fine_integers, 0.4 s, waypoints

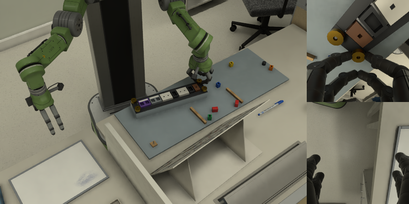R 407 -428 92, 0 0 -100, 97 25 0, 126, tips 18 -74 147, 18 74 147, -18 74 147, -18 -74 147. L 415 225 69, -18 19 -97, -72 -69 0, 18, tips 18 17 146, 18 -17 146, -18 -6 144, -18 6 144. Base. Camera 1370 -361 1129, -63 24 -74, 37 93 -2
40732,-42803,9186,19174,24874,36,12610,1842,-7385,14667,1842,7369,14672,-1842,7369,14672,-1842,-7367,14672,41465,22512,6921,-27747,11862,3648,1815,1842,1744,14588,1842,-1672,14561,-1842,-605,14354,-1842,611,14354,0,0,0

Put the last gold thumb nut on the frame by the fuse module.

40707,-42802,9199,19174,24874,30,12610,1842,-7381,14669,1842,7362,14675,-1842,7362,14675,-1842,-7362,14675,42897,22925,6938,-18394,22793,2477,376,1851,1623,14529,1842,-1430,14503,-1842,-469,14274,-1842,456,14284,3,0,1
